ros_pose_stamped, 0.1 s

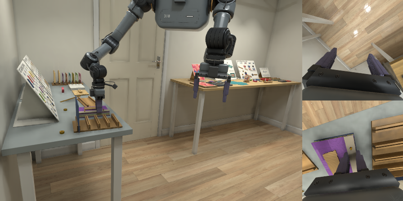R 402 -343 38, 0 0 -100, 75 67 0, 23. L 566 234 227, 0 0 -100, 0 100 0, 94. Base. Camera 1318 237 397, -92 -28 -27, -31 95 6
right_pose: {position: {x: 0.4025, y: -0.3426, z: 0.0382}, orientation: {x: -0.408, y: -0.913, z: 0.001, w: 0.001}}
right_gripper: {position: 0.0230}
left_pose: {position: {x: 0.5655, y: 0.2341, z: 0.2272}, orientation: {x: 0.000, y: 1.000, z: 0.000, w: 0.000}}
left_gripper: {position: 0.0940}
base: {forward: 0.0000, left: 0.0000, turn_left: 0.000}

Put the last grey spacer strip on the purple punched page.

right_pose: {position: {x: 0.4023, y: -0.3422, z: 0.0371}, orientation: {x: -0.408, y: -0.913, z: 0.000, w: 0.000}}
right_gripper: {position: 0.0370}
left_pose: {position: {x: 0.5650, y: 0.2341, z: 0.2269}, orientation: {x: 0.000, y: 1.000, z: 0.000, w: 0.000}}
base: {forward: 0.0000, left: 0.0001, turn_left: 0.000}
